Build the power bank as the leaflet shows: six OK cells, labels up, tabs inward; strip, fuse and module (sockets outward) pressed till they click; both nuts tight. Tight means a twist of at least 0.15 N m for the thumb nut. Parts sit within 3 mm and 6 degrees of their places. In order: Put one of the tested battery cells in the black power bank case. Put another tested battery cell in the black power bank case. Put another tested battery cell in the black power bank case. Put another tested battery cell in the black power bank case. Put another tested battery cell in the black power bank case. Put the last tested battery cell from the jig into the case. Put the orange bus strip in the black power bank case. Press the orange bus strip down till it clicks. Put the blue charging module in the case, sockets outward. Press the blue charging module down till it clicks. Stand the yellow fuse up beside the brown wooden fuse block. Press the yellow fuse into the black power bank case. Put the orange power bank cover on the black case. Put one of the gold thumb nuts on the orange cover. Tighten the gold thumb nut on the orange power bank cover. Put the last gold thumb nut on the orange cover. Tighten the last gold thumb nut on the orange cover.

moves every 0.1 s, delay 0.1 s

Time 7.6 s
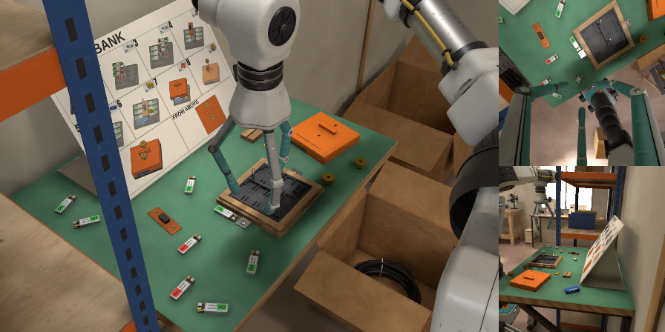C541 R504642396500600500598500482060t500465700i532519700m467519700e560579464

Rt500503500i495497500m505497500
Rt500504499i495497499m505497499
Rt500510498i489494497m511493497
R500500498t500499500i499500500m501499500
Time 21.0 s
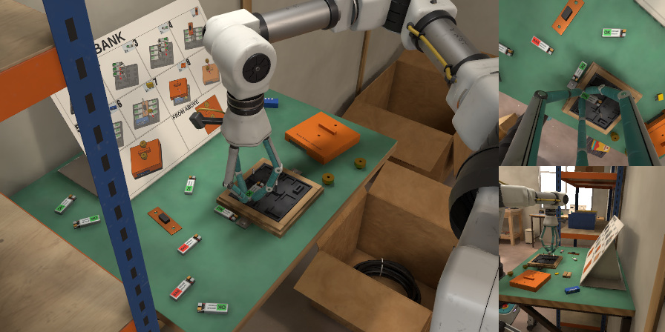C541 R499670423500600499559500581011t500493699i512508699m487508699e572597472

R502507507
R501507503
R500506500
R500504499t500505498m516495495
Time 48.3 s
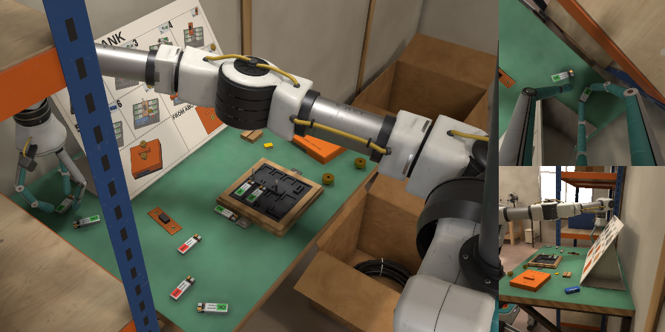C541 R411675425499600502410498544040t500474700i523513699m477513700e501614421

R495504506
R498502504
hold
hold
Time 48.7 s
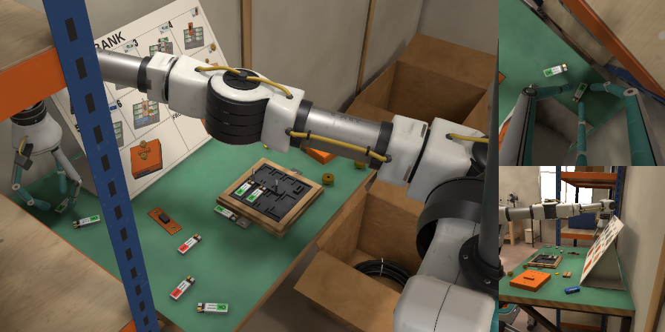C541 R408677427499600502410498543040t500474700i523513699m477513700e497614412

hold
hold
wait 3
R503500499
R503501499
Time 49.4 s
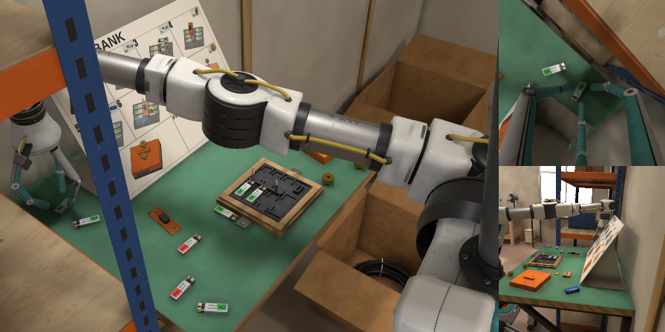C541 R408677428499600503410498543040t500474700i523513699m477513700e497614411

R504502499
R504504499
R505505500
R505506500
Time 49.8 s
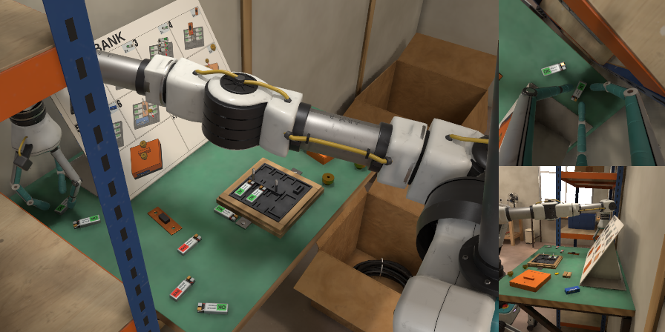C541 R408678428499600503410498543040t500474700i523513699m477513700e497614411

R505505499
R505505499
R504503499
R503502498
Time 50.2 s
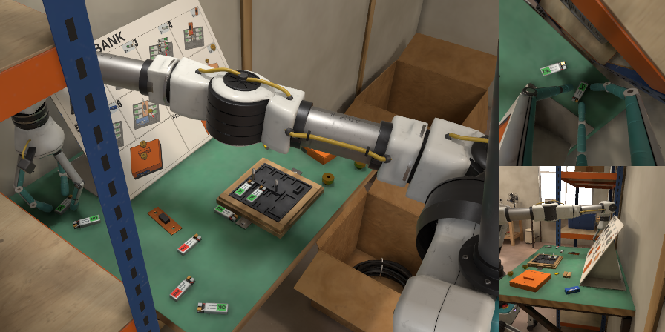C541 R408680429499600503410498543040t500474700i523513699m477513700e498615415

R503501498
hold
hold
hold
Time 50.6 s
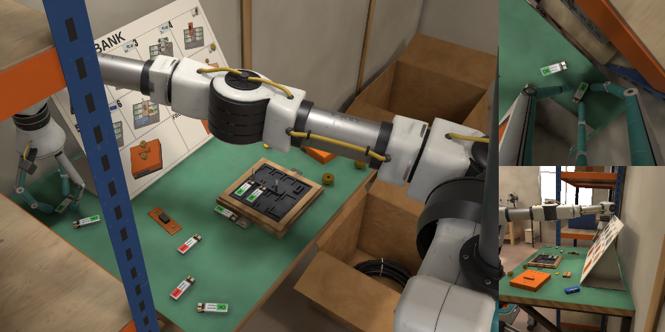C541 R408680429499600503410498543040t500474699i523513699m477513700e498616416

hold
Rt500505500i496498500m505497500
hold
Rt500505500i496497500m505497500
Rt500505500i496497500m505497500
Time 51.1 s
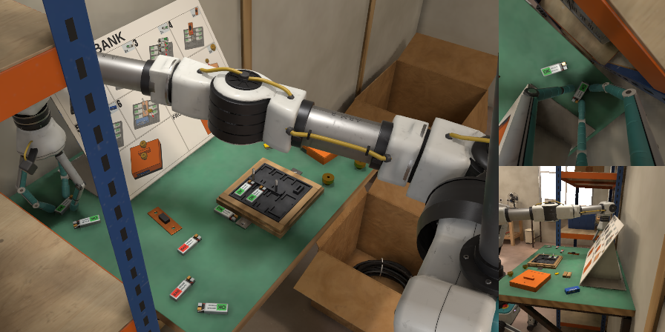C541 R409680429499600503410498543032t500477700i520512699m482510700e498616416

Rt500505500i496497500m505497500
Rt500505500i496498500m505497500
Rt500505500i496498500m505497500
Rt500501499i496498500m502499499
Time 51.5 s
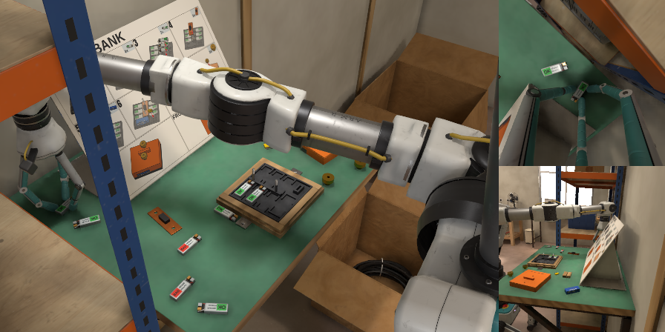C541 R409680428499600503410498543023t500480700i516509699m486508700e498616416

Rt500501499i496497500
Ri496497500
Rt500501500i496497500
Rt500500501i495497500
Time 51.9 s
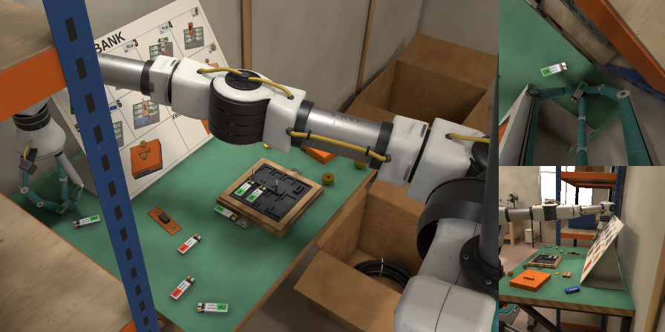C541 R408680428499600503410498543019t500480699i512507700m488507699e498616416

Rt500501500
Ri494497499
Rt500500499i494496499
Rt500505499i495497498m503497499
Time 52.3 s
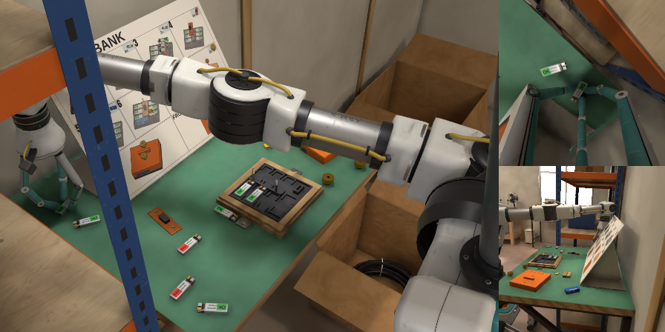C541 R408680428499600503410498543018t500479700i510506700m488507699e498616416

Rt500510497i492494496m509495497
Rt500514496i487491494m513492495
Ri489490495m510493496
Rt500512497i494490496m505493497
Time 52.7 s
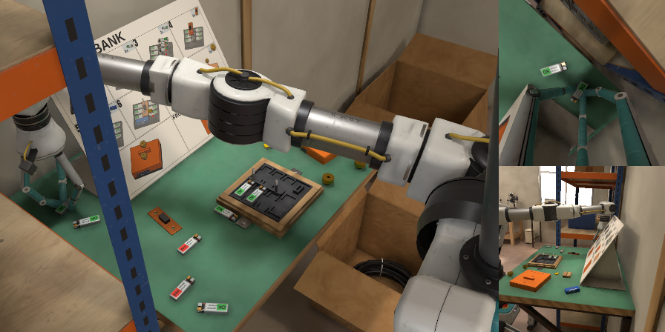C541 R408680429499600503410498543010t500481699i504506698m495506698e498616416

hold
Ri495489497m504492498
hold
hold
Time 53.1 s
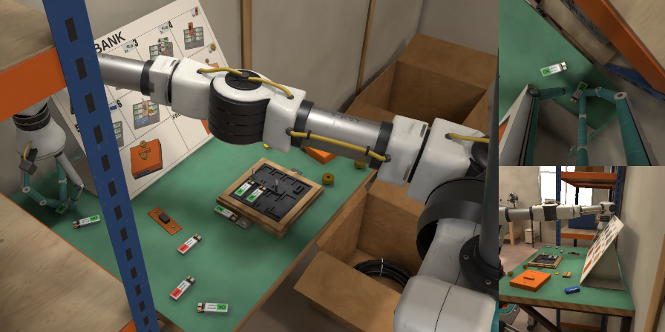C541 R408680429499600503410498544010t500481699i505505698m494505698e498616416

R502499499
R503498499i495488496m503492497
R503495498
R504492497
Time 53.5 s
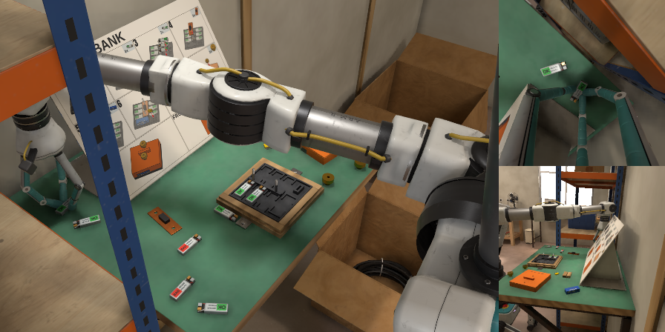C541 R408680429499600503410498544010t500480699i505505699m495505698e498616416

R505489495t500513496i496489497m502492498
R507488492
R509489489
R511490485
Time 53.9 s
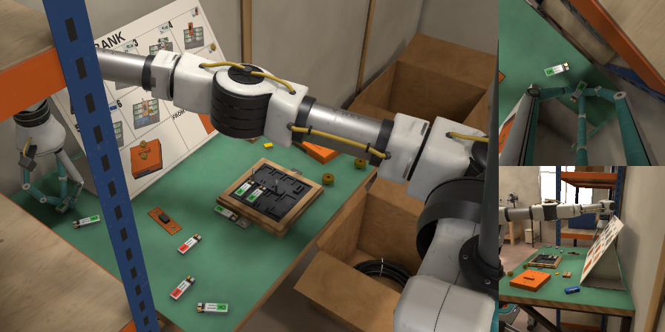C541 R409678428499600503410498544010t500480699i505504698m494504697e499615418

R513489483i497489497m501492498
R515488482
R516487482
R517486482
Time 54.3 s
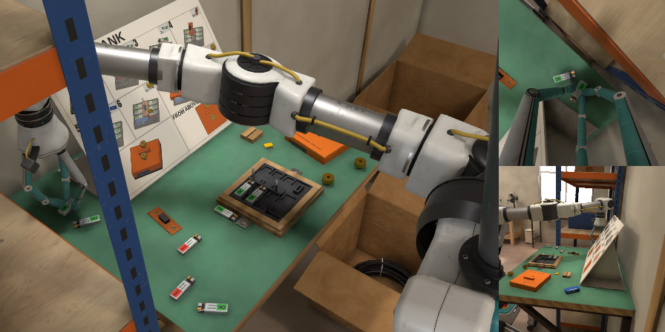C541 R412675424499600503410498543010t500480700i505504698m494504697e502614425

R517486482
R518486482
R518486482
R519486481
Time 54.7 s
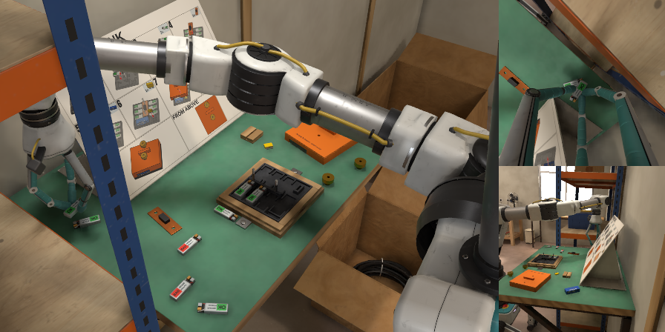C541 R417671418499600503410497543010t500480700i505504698m494504697e506612431

R521487480
R525489480
R530492480
R534493481
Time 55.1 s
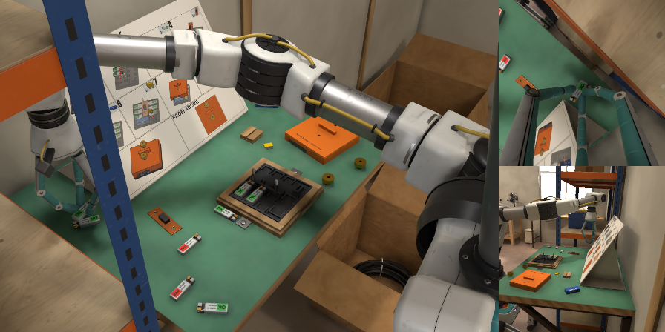C541 R425667412499600503410497543010t500480700i505504698m494504697e509611436

R538494484
R540495488499501500500
R542496493499502499500
R543496497498503499500e525500527
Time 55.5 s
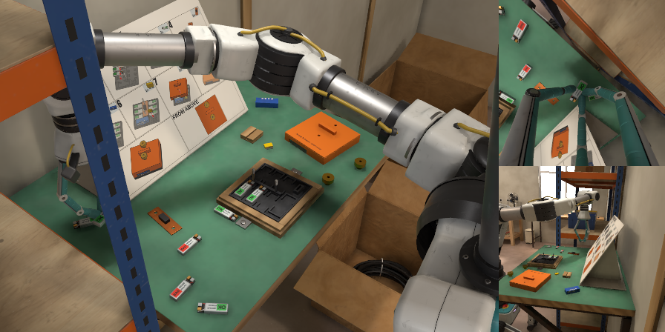C541 R436665407498600503410497544010t500480700i505504698m494504697e515611443

R544496501498503499500e527495527
R544496503498503499500e529494527
R544497505499503498500
R543497506499503498500t500515495i498490497m500492498
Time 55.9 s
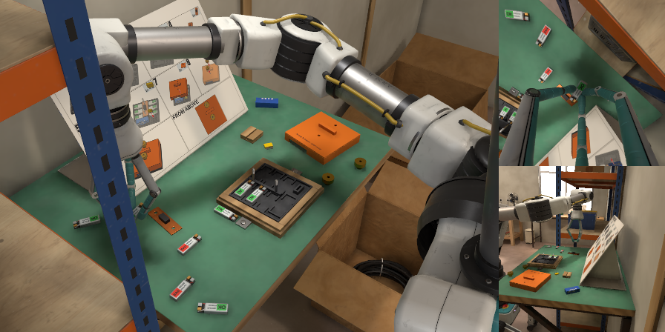C541 R450664408498600501412498547010t500480700i505504698m494504697e523610452

R543497507499504499500
R543498507499504499500
R544499508
R544499509499503499500
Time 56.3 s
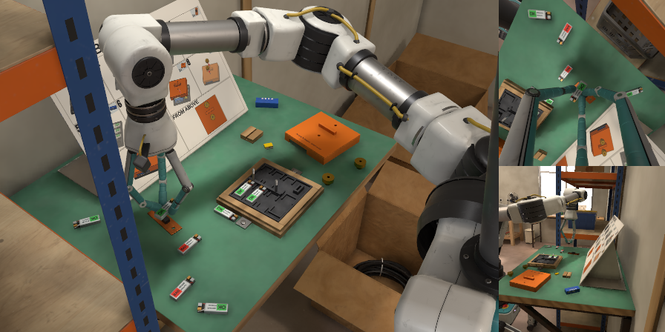C541 R463664410499600501414499550010t500480699i505504698m494504697e533610460

R544498509
R544498510500503499500
R543499509500503499500
R543499509500503499500
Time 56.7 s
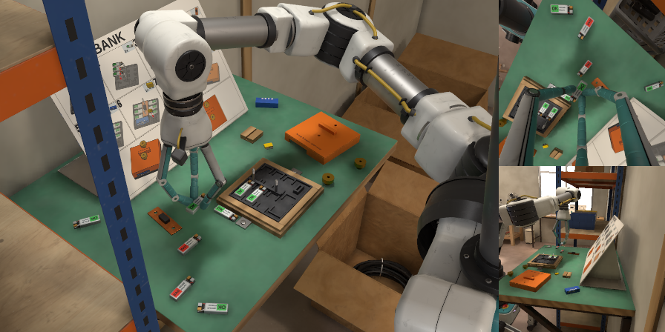C541 R477664414499600500415499553010t500480699i505504698m494504697e544611467

R543500509500503499500
R543500509500503499500
R542500509500503499500
R541501509500503499500
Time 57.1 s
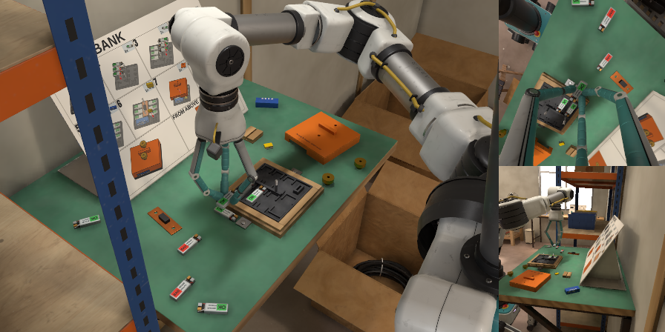C541 R489664417500600500417500555010t500480699i505504698m494504697e555613472

R538502509e540503512
R535504511500502500500
R528506512
R521508513
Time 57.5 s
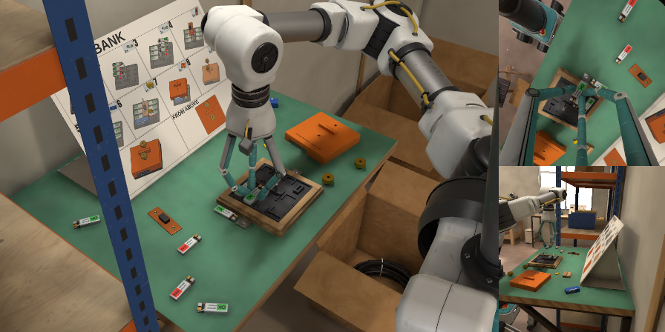C541 R502665420499600500418500558010t500480699i505504698m494504697e567614475

R513510514500501499500
R508512513
R505513511
R504514508
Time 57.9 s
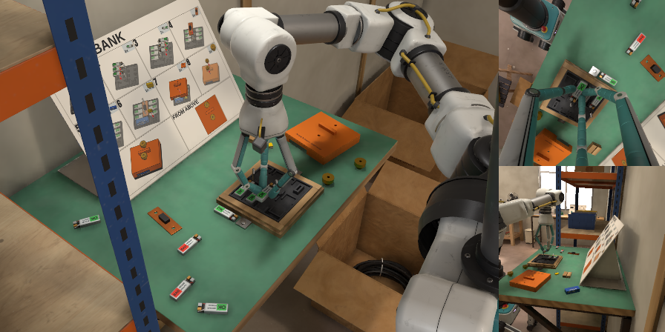C541 R507668425500600500419500558010t500480699i505504698m494504697e575616477

R503513504
R502511501
R501508500
R500505499
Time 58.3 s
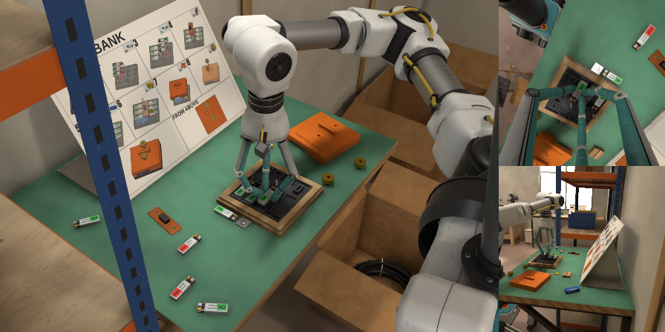C541 R508673427500600500419500558010t500480699i505504698m494504697e577618478

hold
hold
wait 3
R500500499500499500500
hold
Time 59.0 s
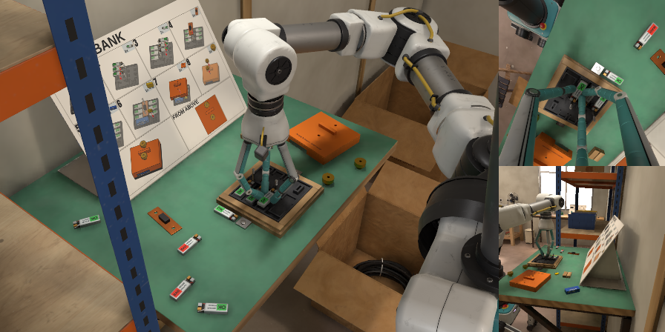C541 R508674427500600500419500558010t500480699i505504698m494504697e577619478

R499501499
R500501498500499500500
R500502498
R500502498
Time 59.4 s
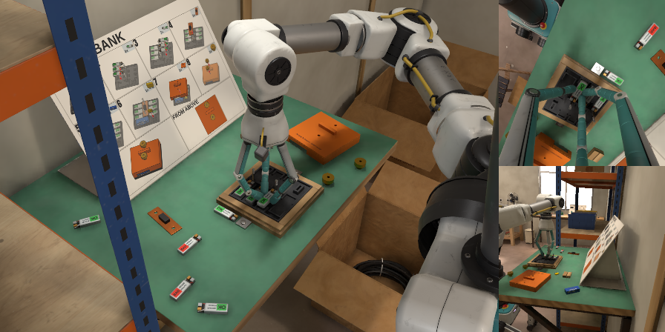C541 R508675427500600500418500558010t500480699i505504698m494504697e577619478

R500502499
R500501499
hold
R500500498
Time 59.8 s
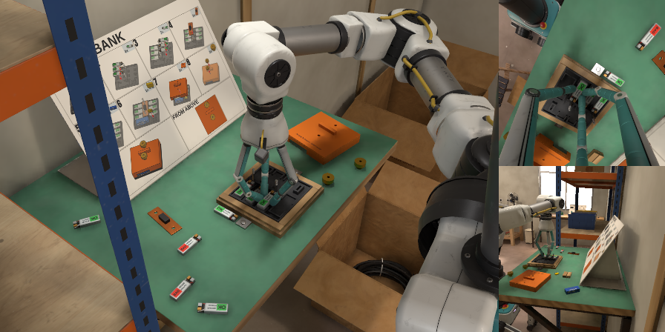C541 R507676427500600500418501557010t500480699i505504698m494504697e577620478

hold
hold
hold
Rt500511497i498493499m501494499
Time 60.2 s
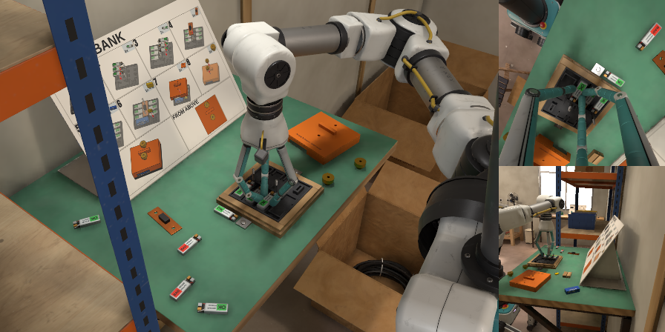C541 R507676427500600500418500557010t500480699i505504698m493504697e577620478

Rt500504499i500497500m500498500
Rt500499500i501500500m499500500
R501499499t500498500i501500500m499500500
Rt500498500i502500500m498500500
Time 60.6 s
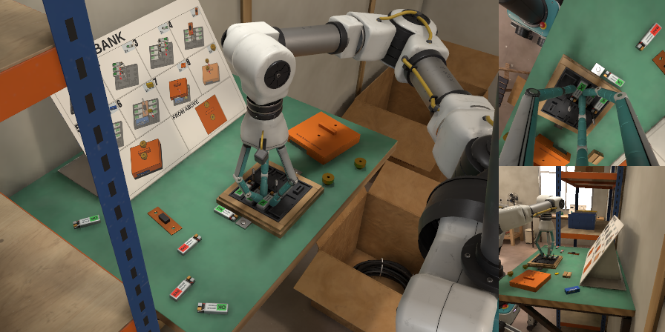C541 R507676427500600500418500557012t500479699i505505699m493505698e577620478

Rt500497500i503501500m497501500
hold
Rt500496501i503500500m497500500
Rt500496501i503500500
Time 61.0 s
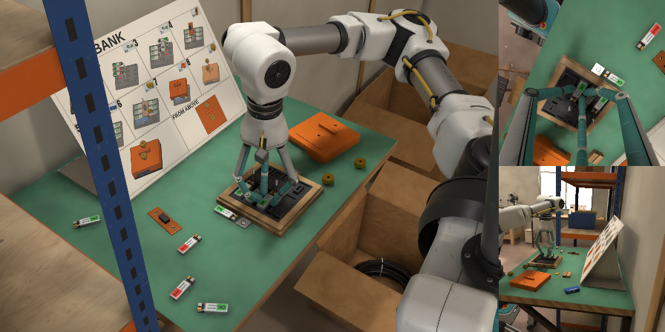C541 R507676427500600500418500557014t500479699i506506698m492506697e578620478

Rt500495501m498500500
Ri502500500
R501499498t500495501
Rt500494501
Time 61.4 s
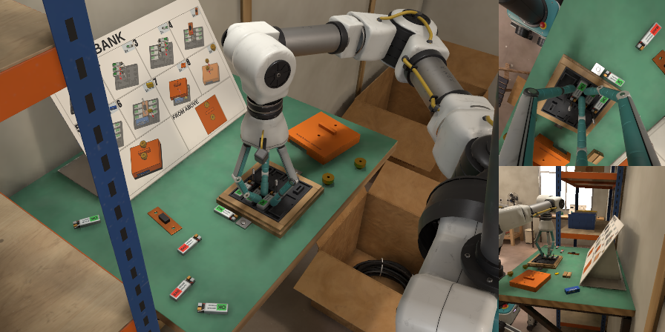C541 R507676427500600500418500557016t500478699i508506698m490506697e578620478

R501498498
R501497498t500493501
Rm501500500
Rt500495501i499500500
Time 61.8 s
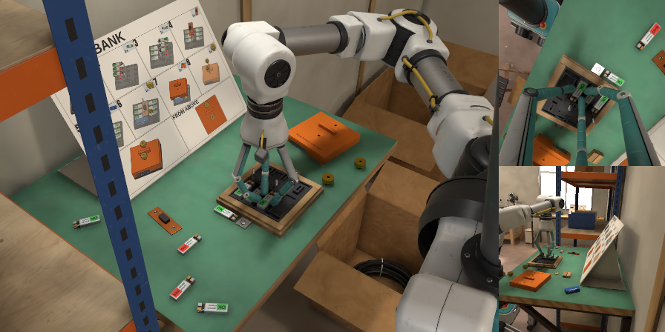C541 R507676427500600500418500557018t500478699i509506698m489506697e578620478

R500498499t500504500
Rt500507499
Rt500508499
Rt500505500
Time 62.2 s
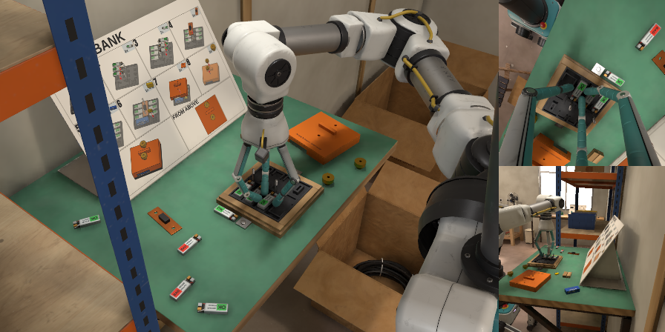C541 R508675427500600500418500557018t500476699i509506698m490506697e578620478

Ri502501501m498501501
hold
Ri503501501m497502501
Ri502500500
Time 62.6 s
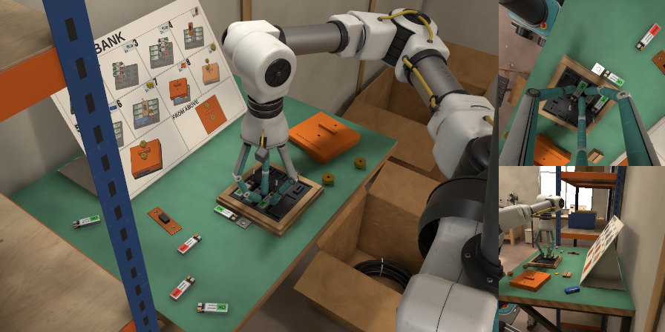C541 R508675427500600500418500557016t500480699i509507698m489506698e578620478

R500498499m498501500
R500497499
R500494498
R500491498
R500489498i504503500m498501501
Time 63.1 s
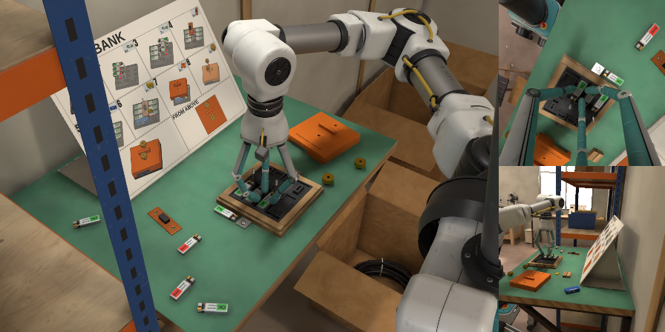C541 R508674427500600500418500557020t500481699i512507699m487508698e577619478

R500489498i505503500m497502501
R500490498i504502501
Rm498501501
R500495499
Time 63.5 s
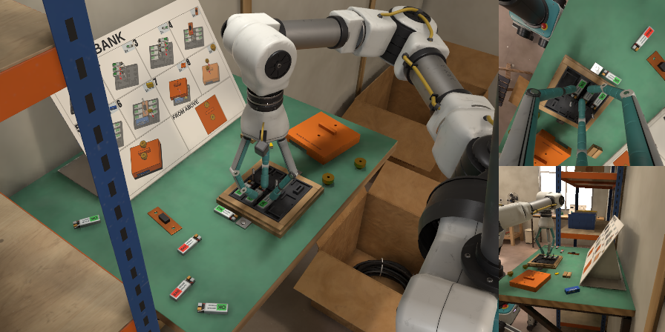C541 R507672427500600500418500557025t500481699i516510699m484509699e577618478

Ri501500500
hold
hold
R501498498
R501492498501500501500e502504499
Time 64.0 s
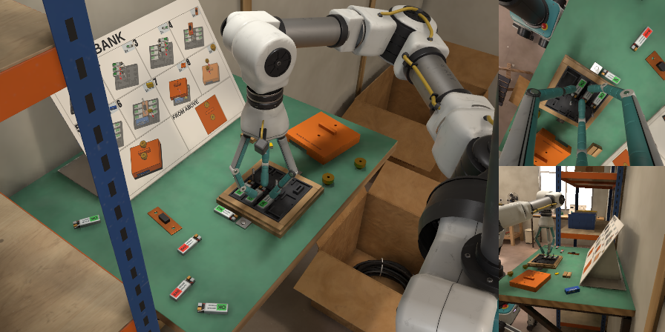C541 R507671427500600500418500557027t500481699i517510700m483510700e577618478

R501483498e501504497
R501473498e500501495
R501466498e499498493
R501463498e498493492
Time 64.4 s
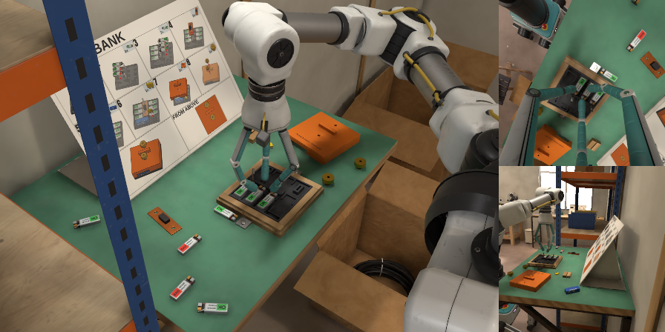C541 R508667427499600500418499557027t500481699i517510700m483510700e576618477

R500465499e499490492
R500470499e501489492
R500475499e503489493
R499483499e503493493
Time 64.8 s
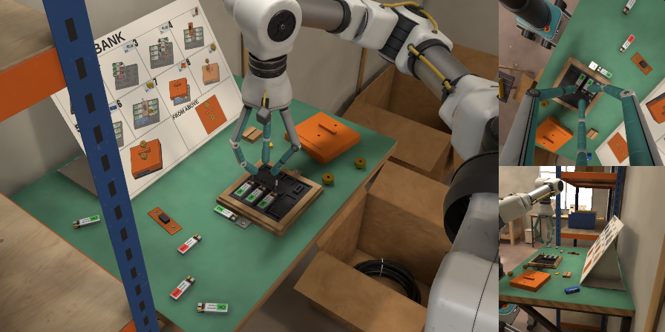C541 R508655427499600500418499557027t500481699i517510700m483510700e575615474

R499491499500500499500e502499496
Re502503498
hold
hold
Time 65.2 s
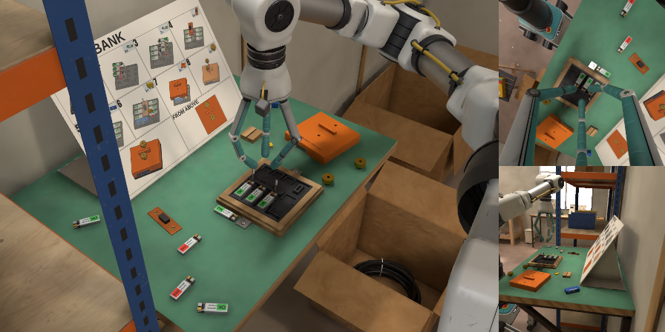C541 R507652427500600500418500557027t500481699i517510700m483510700e575614472

hold
R501498498
hold
R500499498500502500500t500495500i504502500m496503500
R499499498500506500500t500493500i505503500m494503500e505492502
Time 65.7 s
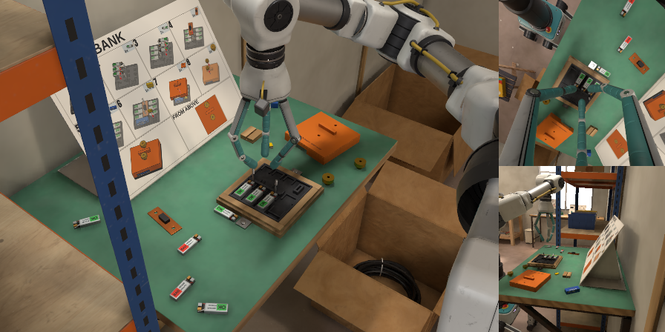C541 R507652427500600500418500557027t500480699i518510700m483510700e574614472

R495499498500513500500e505482502
R491498497500524500500e504473502
R487498496500535501500e504464501
R484498495500545501500e500468500
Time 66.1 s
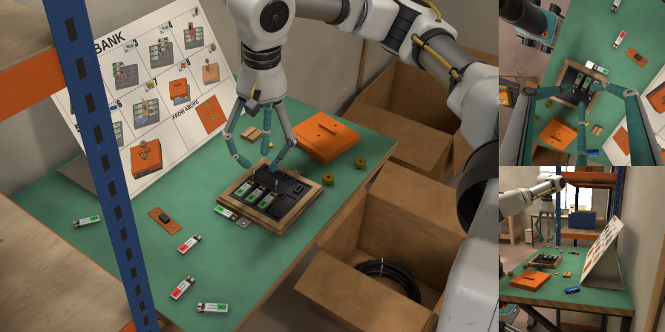C541 R506652427501600500428500570040t500474699i522513700m477513700e575610473

R481498496500551501500e494476498
R480498496500554500500e489486497
R478498496500556500500
R478498496500556500500
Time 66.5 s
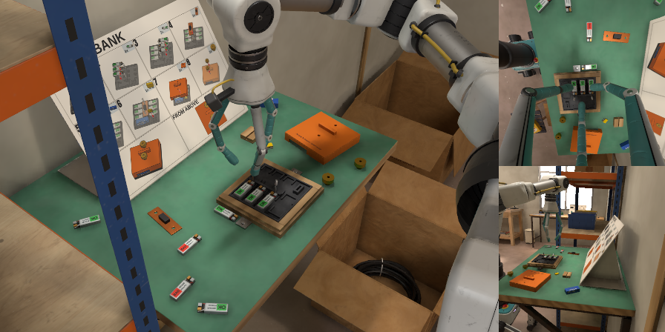C541 R501652426500600500467500595040t500474699i522513700m477513700e572601472

R478498495500556500500
R479498496501556501500
R479498496501557501500
R479498496501557501500
